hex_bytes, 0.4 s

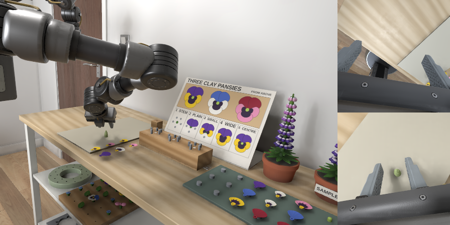R -249 335 981, 0 68 73, 100 0 1, 40. L -481 83 1257, 0 100 0, 97 0 -26, 110. Base. Camera 399, 2 26 97, 100 -6 0

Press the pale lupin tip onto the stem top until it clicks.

7448098BF800800800A1B800800800800800800000800800800
